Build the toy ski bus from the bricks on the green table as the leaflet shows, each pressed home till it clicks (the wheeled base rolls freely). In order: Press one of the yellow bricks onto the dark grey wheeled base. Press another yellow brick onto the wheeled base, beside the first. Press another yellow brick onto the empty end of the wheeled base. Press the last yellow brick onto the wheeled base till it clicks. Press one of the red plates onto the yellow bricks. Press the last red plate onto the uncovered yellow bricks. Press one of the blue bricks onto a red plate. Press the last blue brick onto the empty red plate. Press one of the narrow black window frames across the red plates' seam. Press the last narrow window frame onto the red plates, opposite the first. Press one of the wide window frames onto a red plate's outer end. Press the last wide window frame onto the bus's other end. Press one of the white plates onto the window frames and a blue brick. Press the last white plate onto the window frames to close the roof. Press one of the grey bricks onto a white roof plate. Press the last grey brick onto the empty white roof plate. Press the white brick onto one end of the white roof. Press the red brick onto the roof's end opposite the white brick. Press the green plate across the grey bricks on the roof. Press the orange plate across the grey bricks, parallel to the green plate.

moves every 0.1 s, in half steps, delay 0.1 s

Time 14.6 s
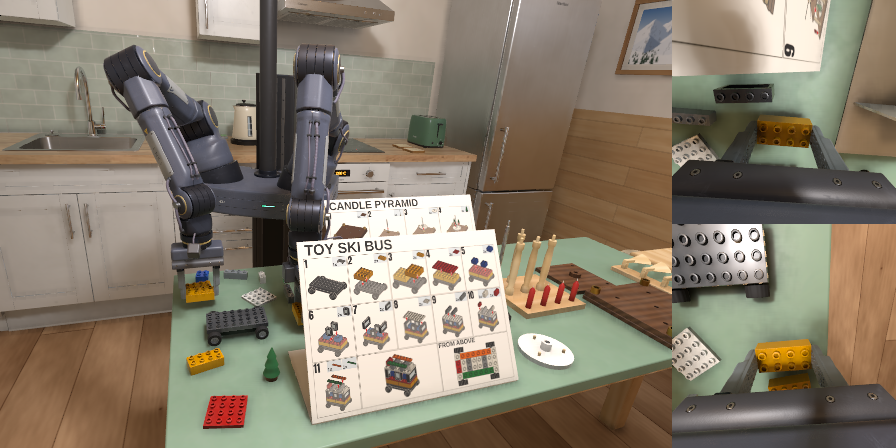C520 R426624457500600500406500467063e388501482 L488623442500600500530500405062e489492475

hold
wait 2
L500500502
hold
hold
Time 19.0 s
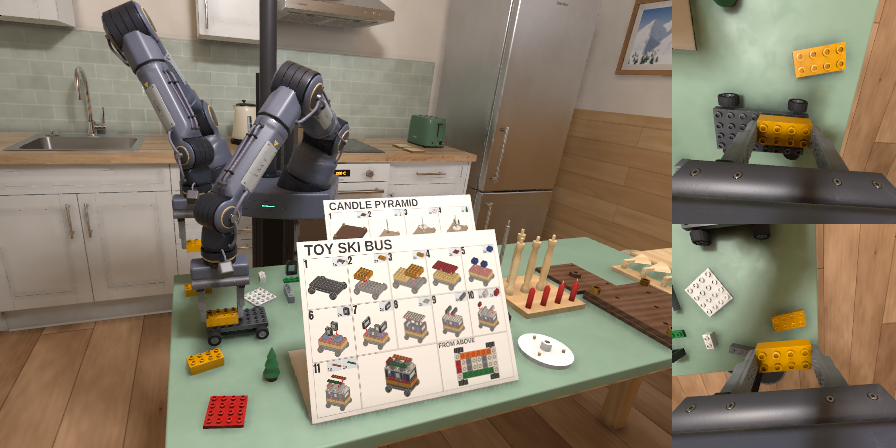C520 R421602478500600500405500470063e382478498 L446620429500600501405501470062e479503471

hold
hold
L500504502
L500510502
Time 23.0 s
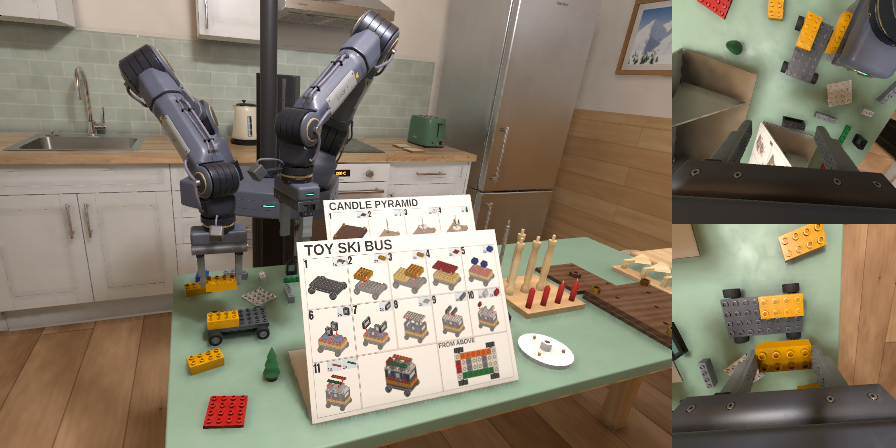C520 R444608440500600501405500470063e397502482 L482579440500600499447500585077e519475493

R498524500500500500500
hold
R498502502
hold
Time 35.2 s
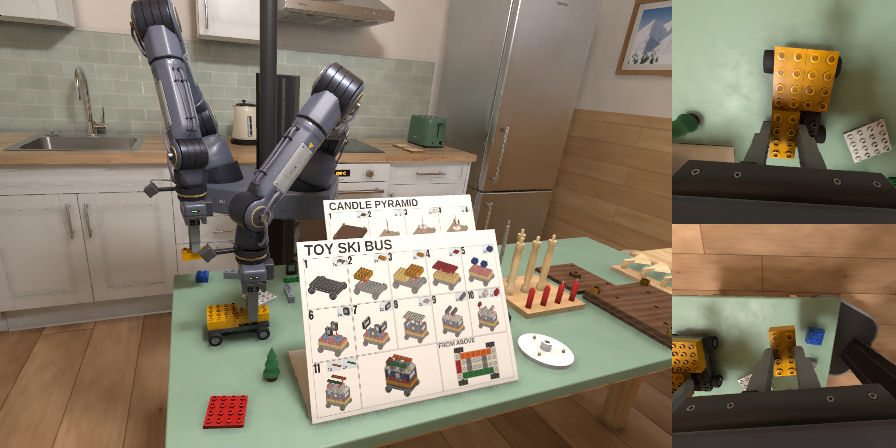C520 R419602473500600500457500590025e396473502 L461620433501600500472500596030e500503469

L500504502
hold
hold
hold
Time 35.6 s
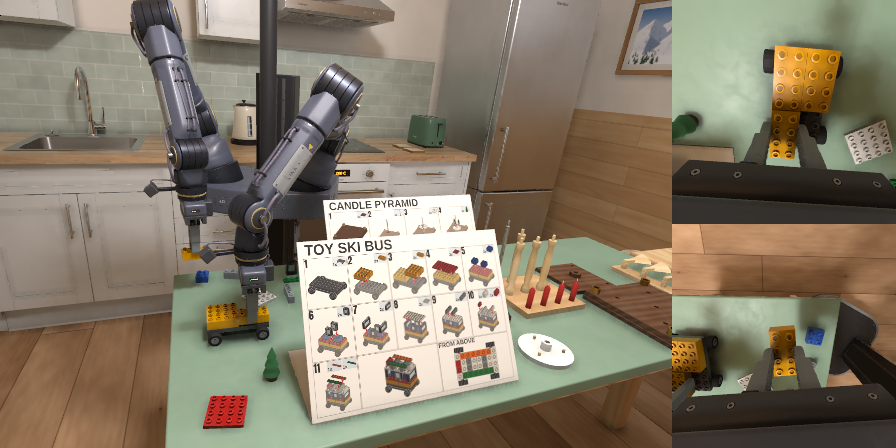C520 R419602473500600500457500590025e396473501 L461621433500600500471501596030e500504469

hold
L500510502
L500516502
L502522502
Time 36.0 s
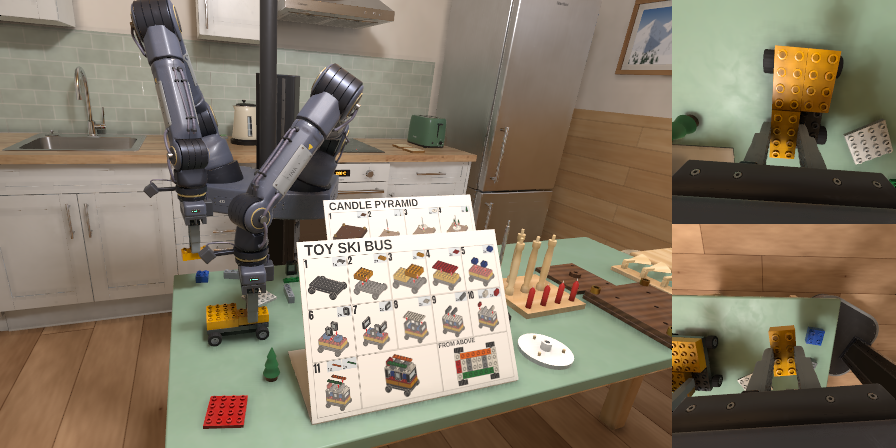C520 R419602473500600500457500590025e396473501 L461621433500600499471501596030e500504469

L504526504
L506526504
L506526504
hold
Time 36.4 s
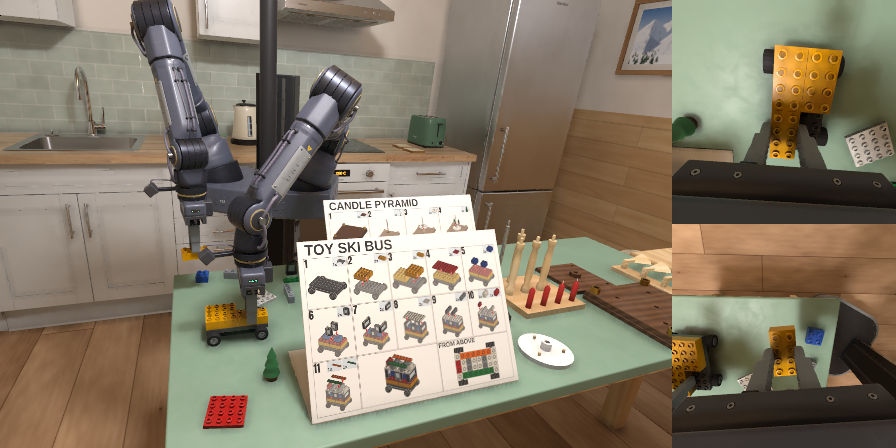C520 R419602474500600499457500590025e396474501 L461622433500600499471501596030e500505469

hold
L506516504
L506506504
L504504504
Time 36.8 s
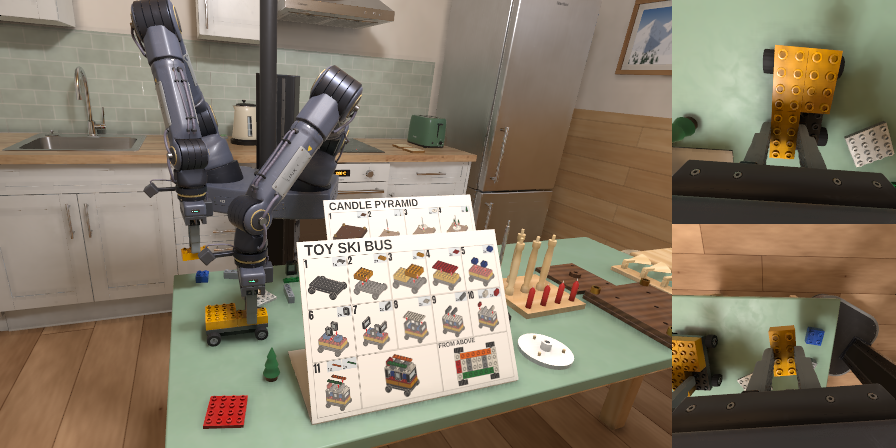C520 R419602473500600500457500590025e395474501 L461622433500600499471501596030e500505469

hold
hold
hold
L502504504500502500515
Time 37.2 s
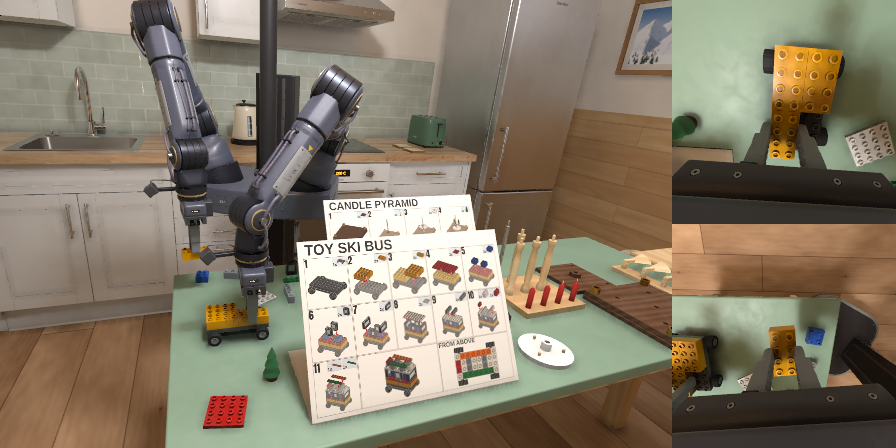C520 R419602473500600500457500590025e396474502 L461622433500600499471501596030e500504469

hold
L500504502500500498500
L500504502
L500502502500500500500
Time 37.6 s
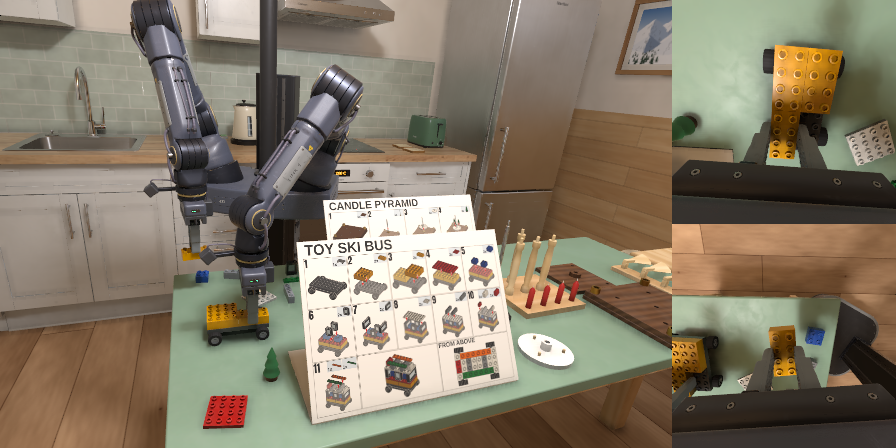C520 R419602473500600500457500590025e396474502 L461622433501600500472501596044e499505469

R500498502
hold
R494488500500506500500 L500484502
R484472500500518500500 L500464504500500500536
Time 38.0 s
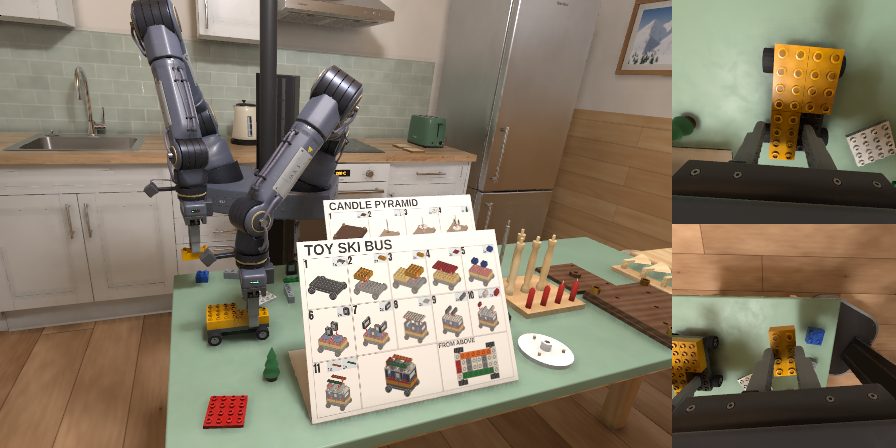C520 R419602473500600500457500590025e395473502 L461622433501600500472500596045e500504469

R456462499500534500500 L500436506500492500500
R424464498500548500500 L502410508500480500500
R398472495500558498500 L502392508500470500500
R386482495500564500500 L500382506500466500500
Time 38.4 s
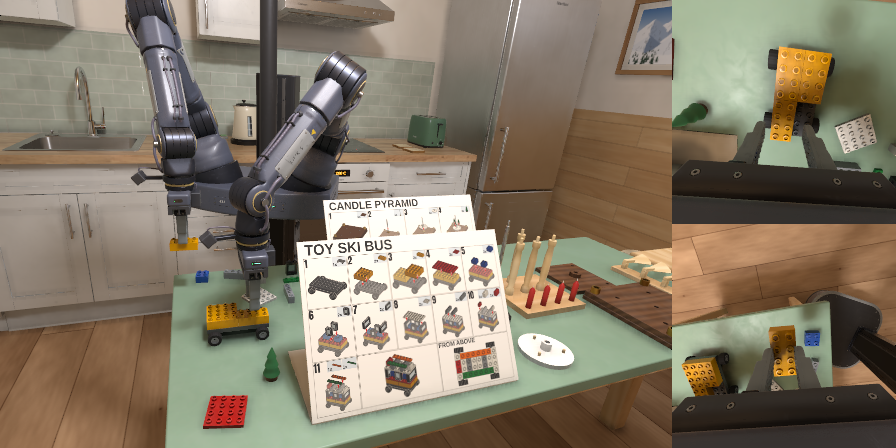C520 R407594472500600500485500599025e386468509 L462607434500600499463501593049e502491476

R382490493500564500500 L498378510502464500500
R384494491500564500500 L500374514502464500500
R396496493500556502500 L503378520500466500500e517442554
R408498498500548502500 L505380524500466500500
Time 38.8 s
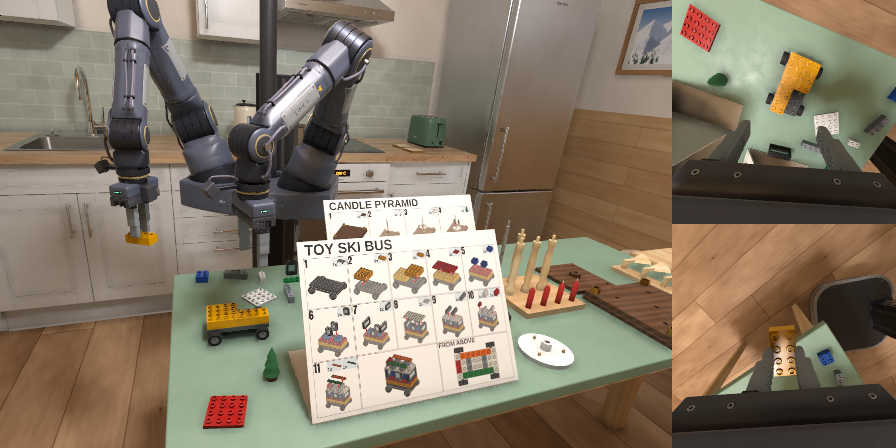C520 R382592470501600500532500595025e376467512 L462580436500600500440501580081e506477487

R428498500498538502500 L511386534502464500500
R450498499498526500500 L513394548502464500500
R472498499500516500500e484506500 L518414562502468500500
R490500500e490504498 L520444570502474500500
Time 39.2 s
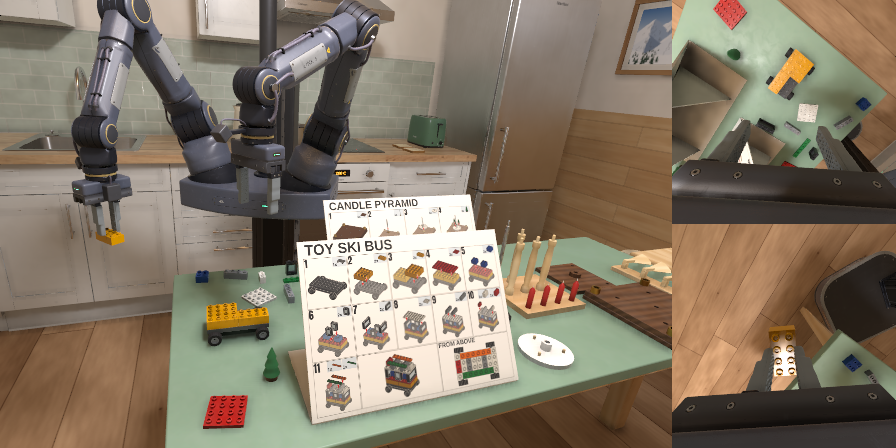C520 R368592469500600499555500584025e372468513 L464556445500600500421500561081e510465503

L518470564502478500500
L513486550500484500500
L509496532
hold
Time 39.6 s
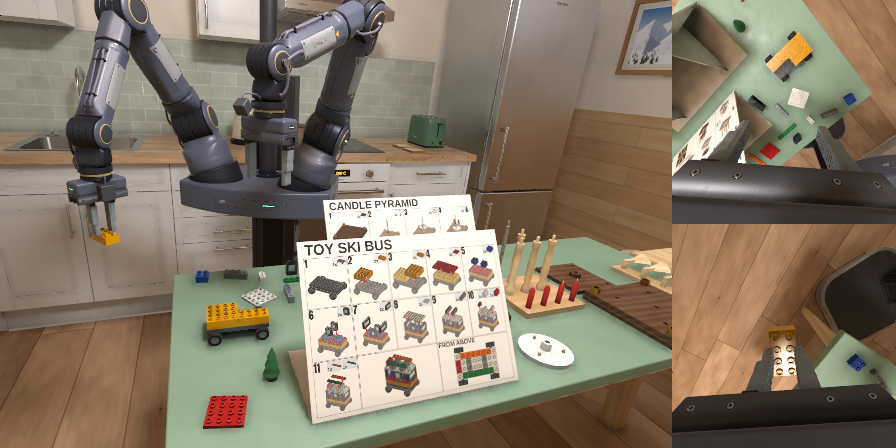C520 R367593469500600500556500583025e371468513 L467550457500600500413500549081e513460512

R500498502
hold
L500498502
L500498502500498500500
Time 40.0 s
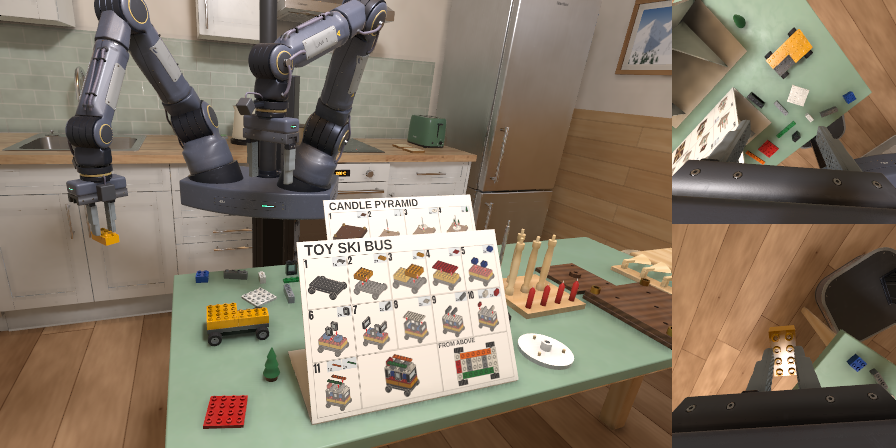C520 R367592469500600500556500583025e371468513 L467551457500600500413500549081e513460512

hold
R502500502
hold
R502498502
hold
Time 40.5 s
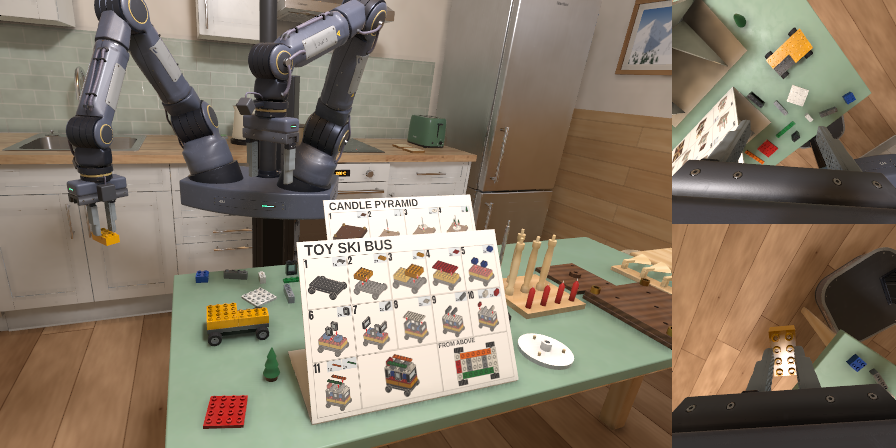C520 R367592469500600500556500583025e371468513 L467551457500600500412500548081e513460512

hold
B500500501
B499500507
B496500519
B494500532
B492501543
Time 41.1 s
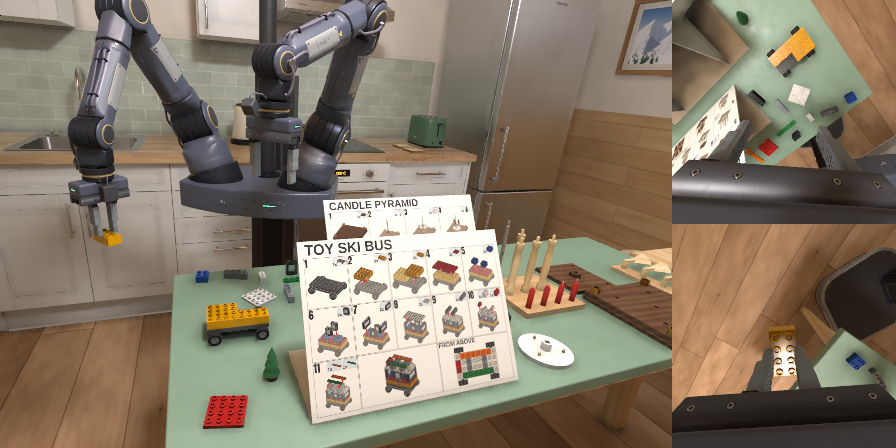C520 R371593467500600500553500585025e374468511 L471551459500600501411500545081e516460517

B490501554
B488500563
B487500569
B486500576
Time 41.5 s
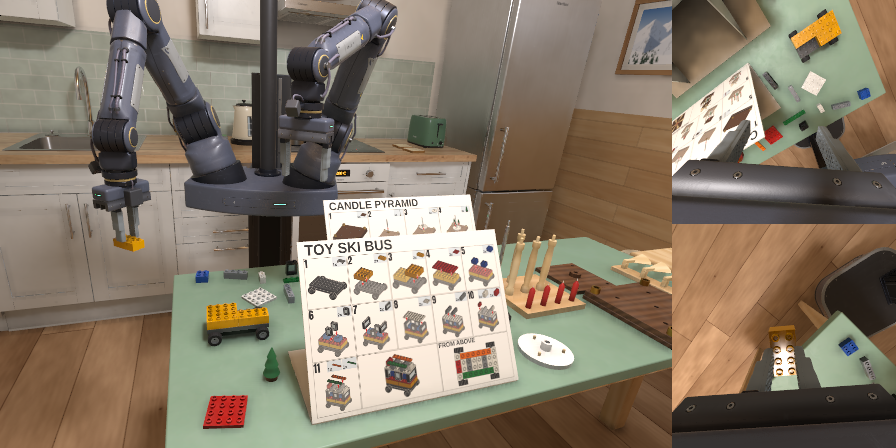C520 R390592461500600500537500593025e387468504 L490551469500600501404500529081e525460536

B485500577
B485500577
B486501575
B487501571
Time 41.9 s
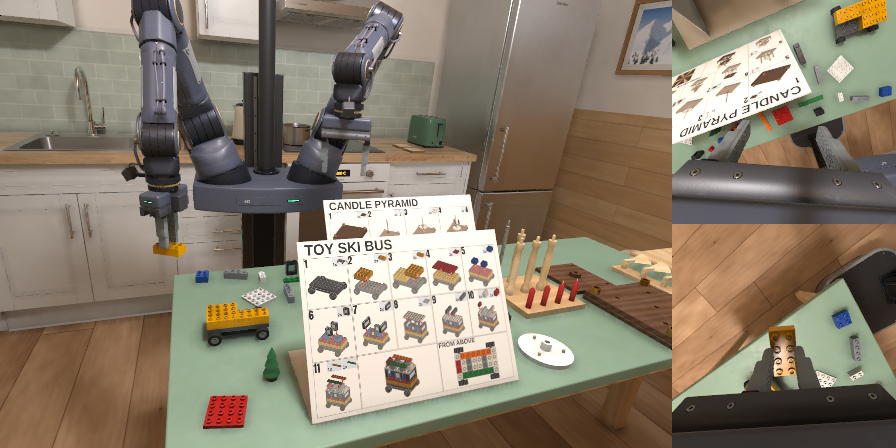C520 R416592457500600500515500599025e404468498 L512550488500600500400500507081e531460560

B488500564
B490500554
B491500546
B494501534
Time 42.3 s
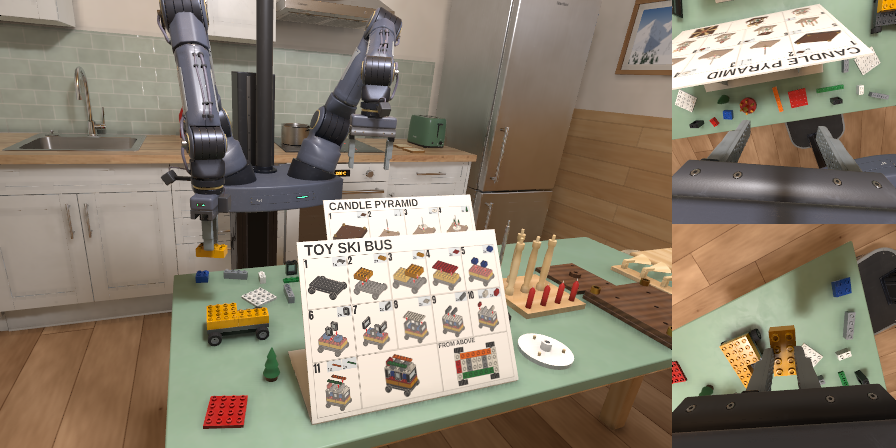C520 R438592458500600500497500600025e417468496 L526550506500600500401500488081e532460579

B496500520
B500500510
B507498513
B518496528
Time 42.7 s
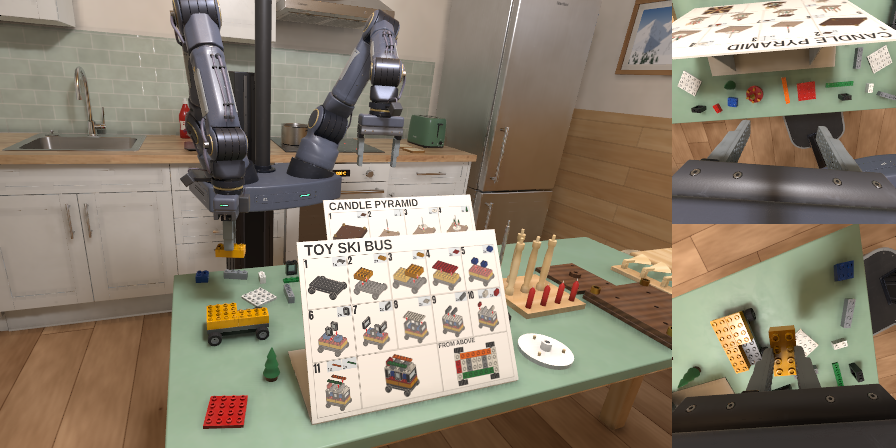C520 R444592459500600500491500600025e421468494 L530550512500600500401500483081e532460583

B529493546
B534492554
B535492556
B529494547
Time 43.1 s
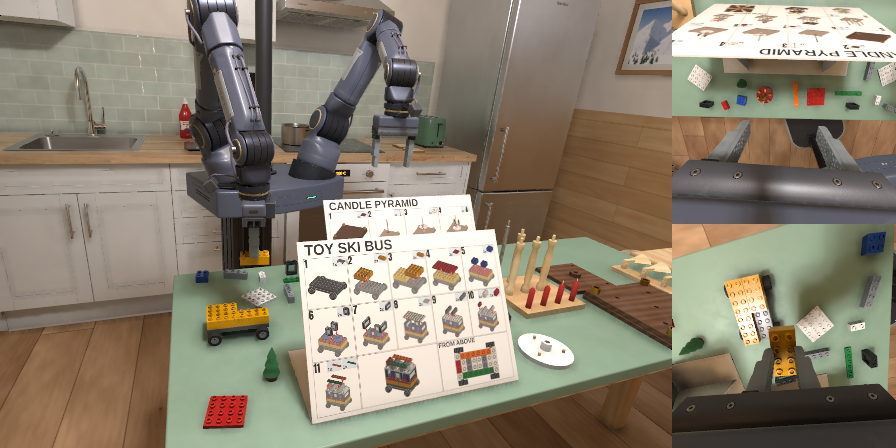C520 R467593448500600500478500597025e440468479 L544551512500600500405500469081e536461583

B520496532
B508498514
hold
hold
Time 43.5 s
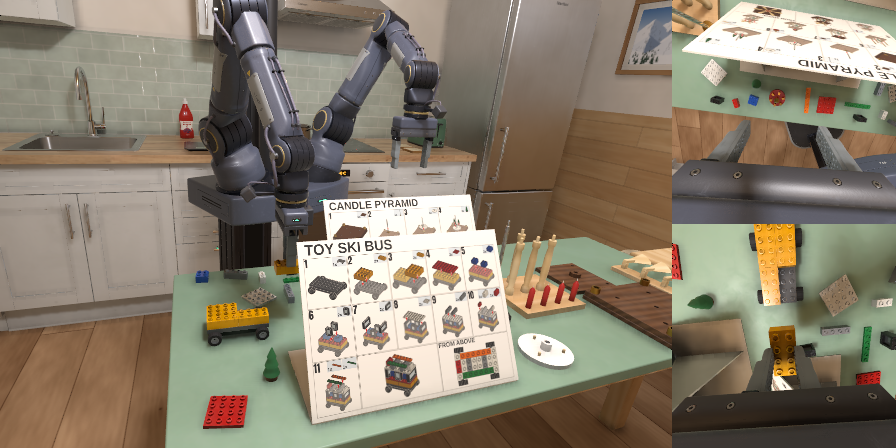C520 R480592443500600500470500595025e448468474 L552551513500600500408500462081e537460584

hold
hold
hold
hold
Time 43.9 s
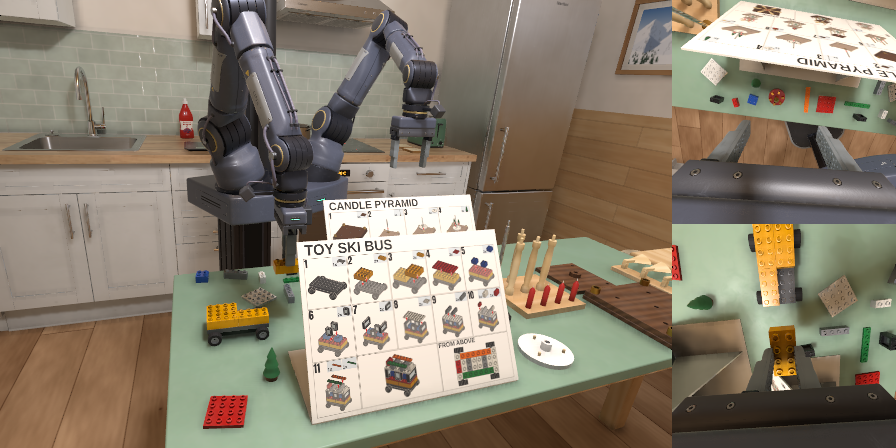C520 R479593444500600500470500595025e448468474 L552551513500600500407500462081e538460584

R494498502 L494498502
R476502499 L474500501
R454510497 L450504497
R428526494 L420514494
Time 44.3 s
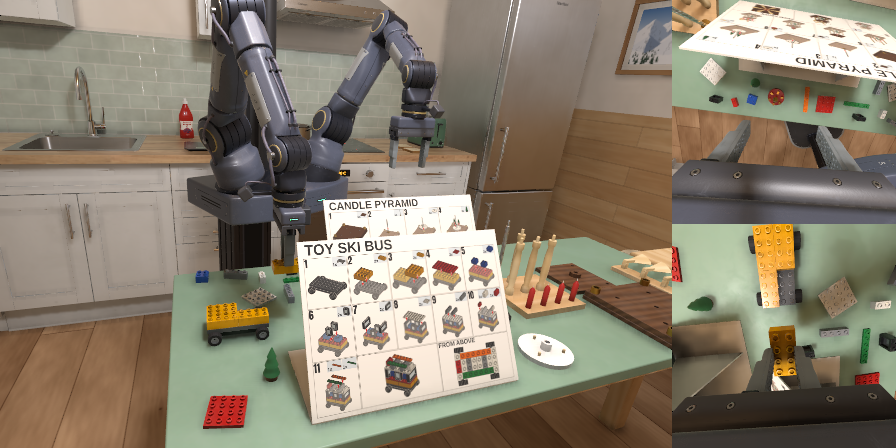C520 R476593443500600500470500595025e445468474 L548551513500600500407500462081e536460584

R412544494 L400528493
R430560496500502500500 L398548493
R460568499 L406564492
R482558502 L420582492
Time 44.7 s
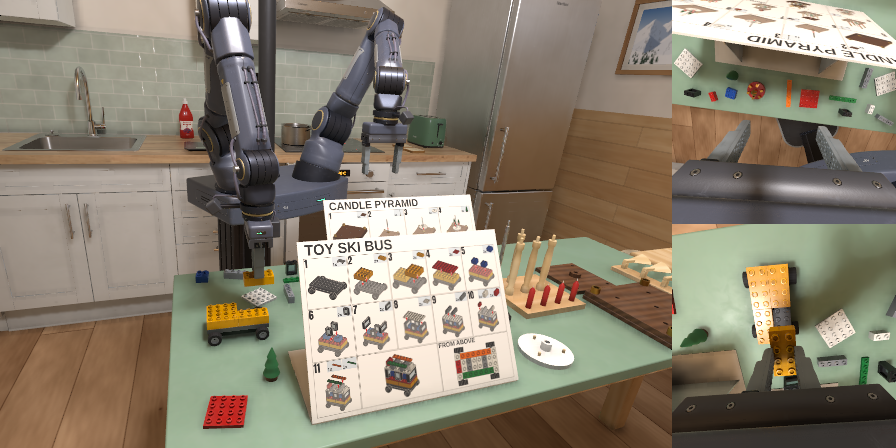C520 R461604442500600500471500596025e443474465 L528559511500600501407500462081e534460576

R492540502 L430598494
R498516502 L446608499
L458618503
L472618503498498500500
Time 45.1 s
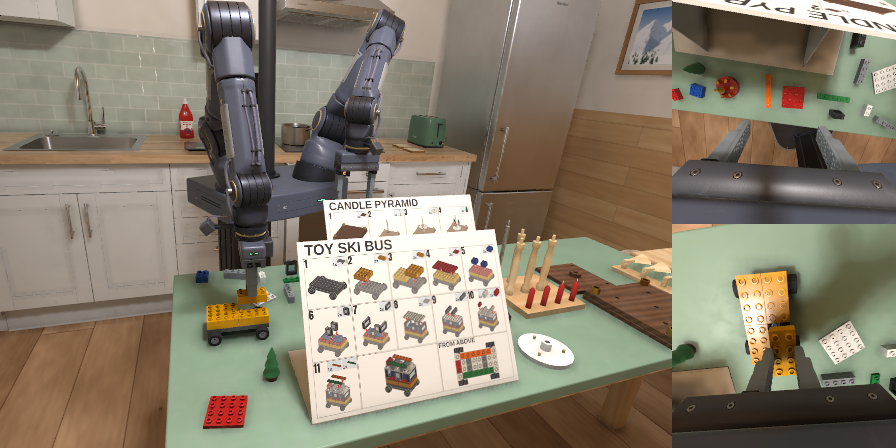C520 R460611442500600500471500596025e445478462 L514581510500600501407500462081e532466557

R500498502 L478616505
L484618506
L488618508
L494602506
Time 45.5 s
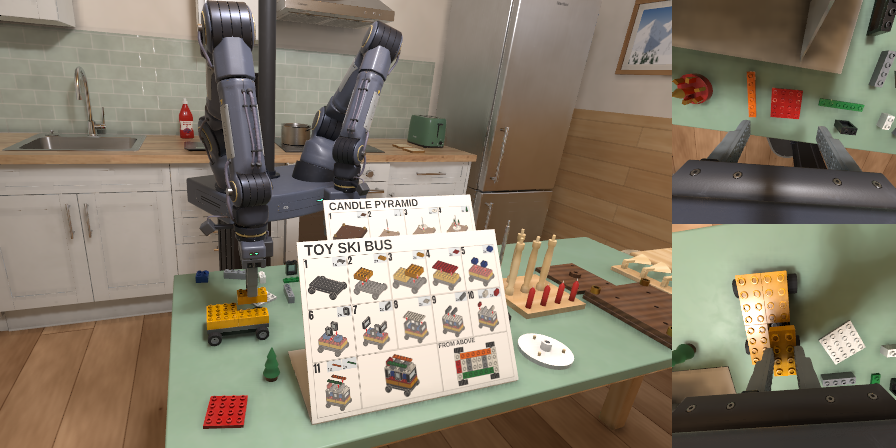C520 R460611442500600500471500596025e445478462 L510607510500600501408500461081e525479535

L498584504
L500560502
L500540500
L500520502
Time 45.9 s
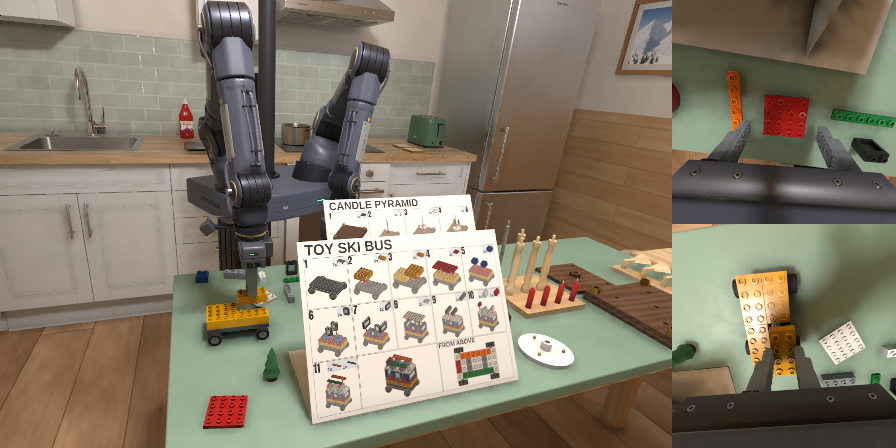C520 R460611442500600500471500596025e445478462 L509624511500600500408500461081e519489524

hold
hold
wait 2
R502498502 L502498502
hold
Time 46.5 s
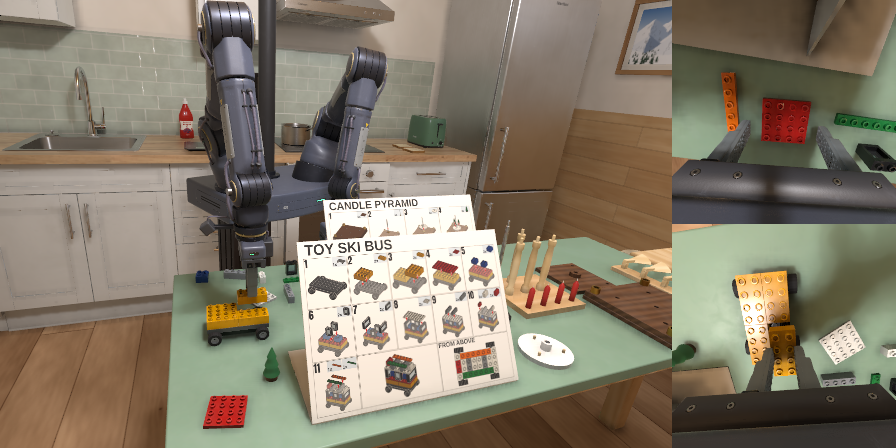C520 R460611442500600500471500596025e445478462 L509625511500600500408500461081e518490523

hold
hold
R500502500
R498508496
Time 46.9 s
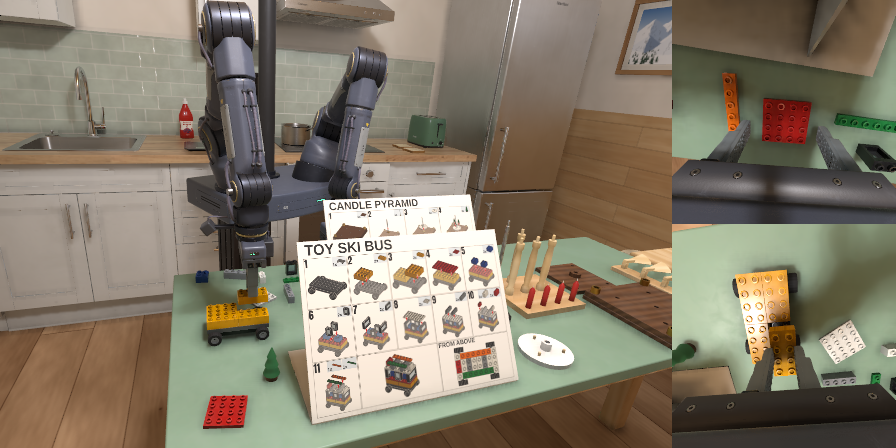C520 R460612442500600500471500596025e445478462 L509625511500600500408500461081e519490524

R498514496
R500516498
R500516500
R498514500
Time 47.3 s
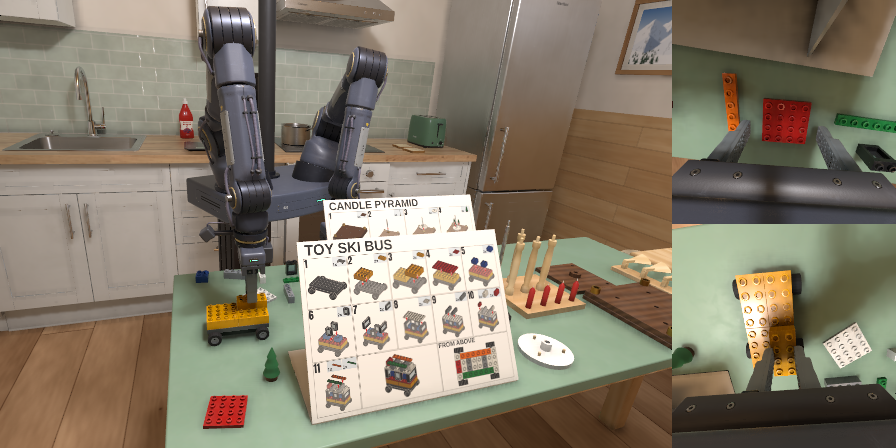C520 R460615441500600500471500596025e446481460 L509625511500600500408500461081e519490524

R498510500
R498506500
R500504500
R500506502
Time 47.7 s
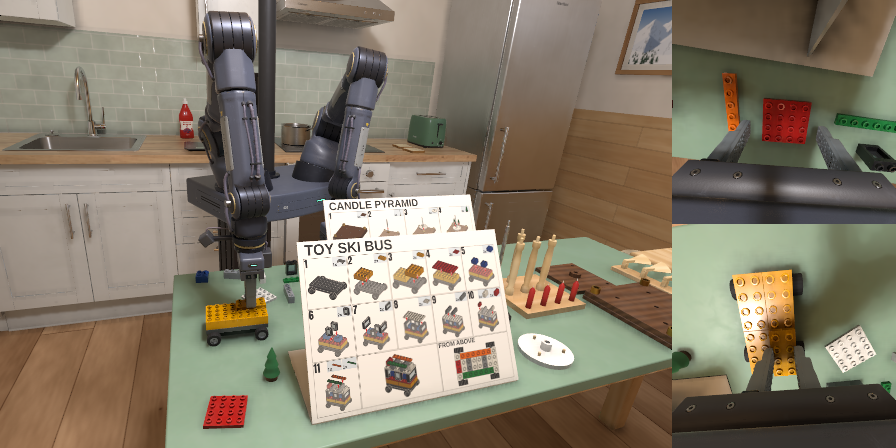C520 R459617440500600500471500596025e447483458 L509625511500600500408500461081e519490524

hold
hold
hold
hold
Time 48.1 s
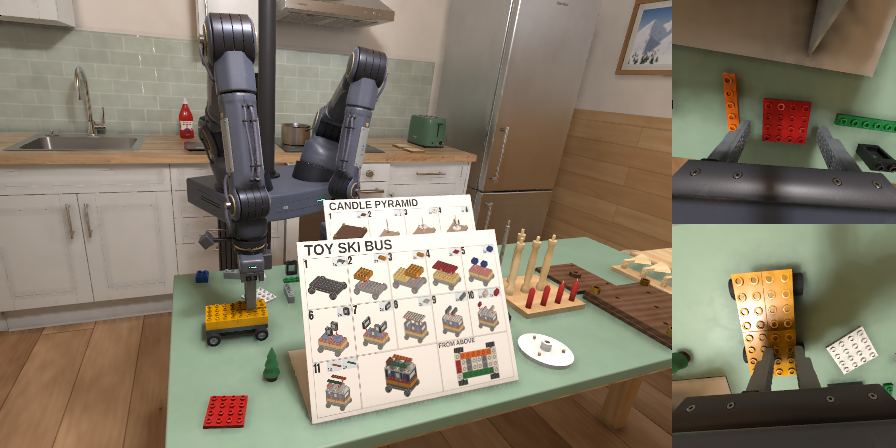C520 R459618440500600500471500596025e447483458 L509625511500600500408500461081e519490524

hold
R500494502
R500490502
hold
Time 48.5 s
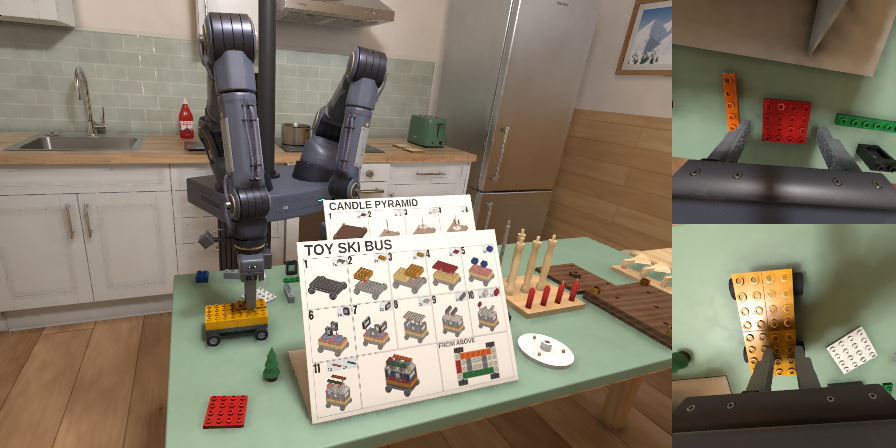C520 R459617440500600500471500596025e447483458 L509625511500600500408500461081e519490524

R502496502500502500500
R502502500
R500506502
R500506502498500500500
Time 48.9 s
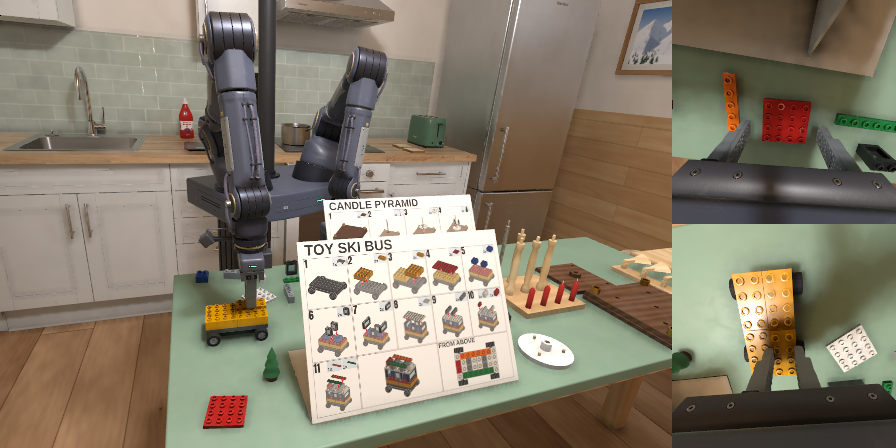C520 R459617440500600500472500596025e447483458 L509625511500600500408500461081e519490524

hold
R500500502
hold
hold
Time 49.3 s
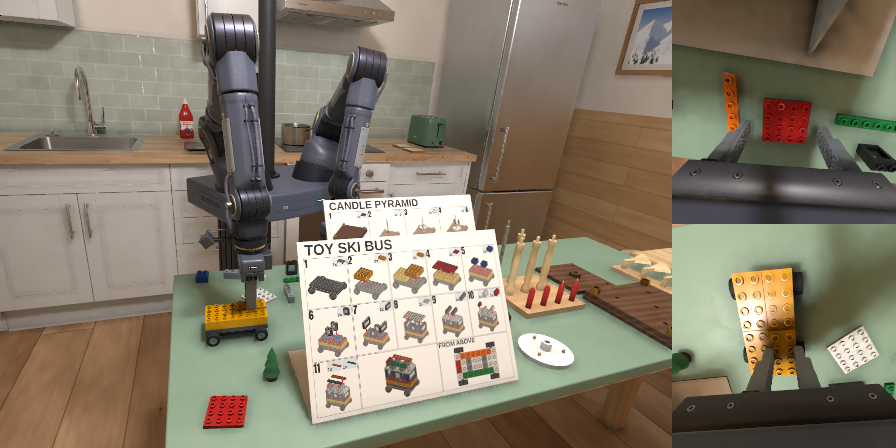C520 R459618440500600500472500596025e448483458 L509625511500600500408500461081e519490524

hold
R500496502
R502494500
R502494500
R500496500
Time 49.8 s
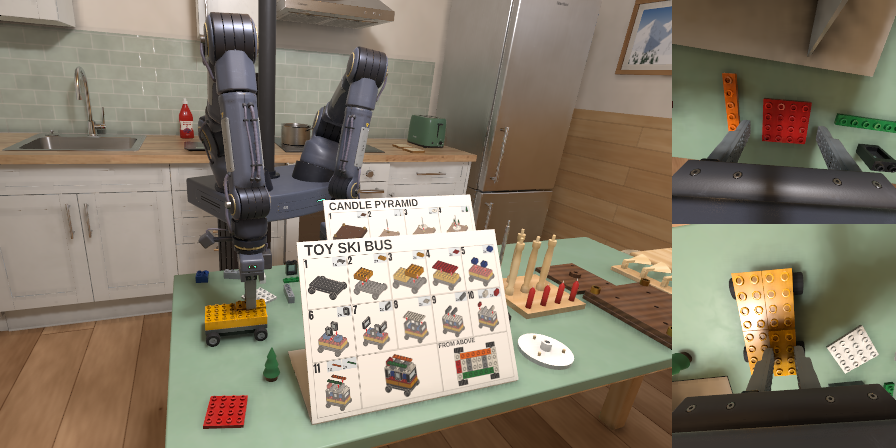C520 R459617440500600500472500596025e447483458 L509625511500600500408500461081e519490524

R498500502
R498504504
hold
hold
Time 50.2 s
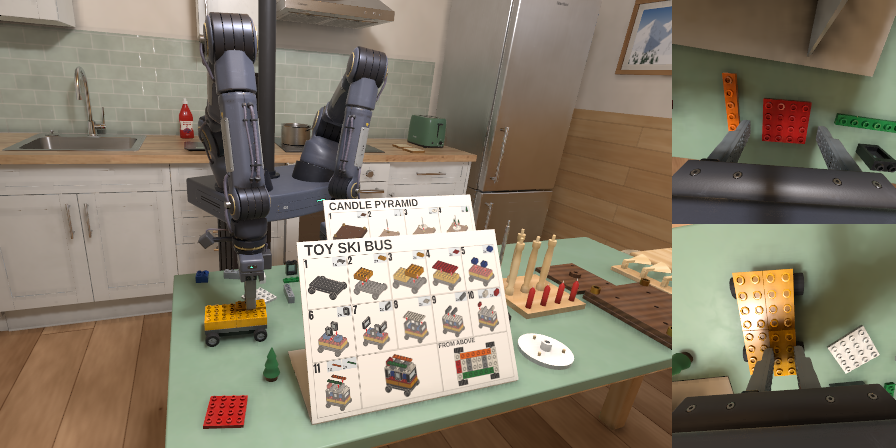C520 R459618440500600500472500596025e447483458 L509625511500600500408500461081e519490524

hold
R500494502
R502490502
R500492502500504500500
